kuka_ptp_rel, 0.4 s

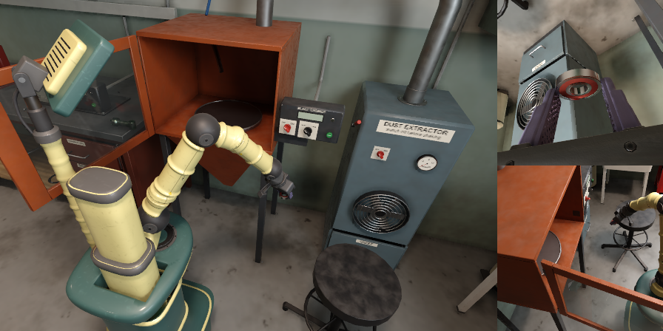R joints 69 25 14 113 32 19 -60, 396 -413 833, 46 -22 -86, 43 90 0, 45. Torso joints 480. Camera -510 -498 1636, 77 21 -60, 29 -96 3

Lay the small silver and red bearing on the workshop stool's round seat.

PTP_REL {A1 2.58, A2 8.75, A3 -4.07, A4 -6.17, A5 1.61, A6 -4.77, A7 3.07}
GRIP(35.6)
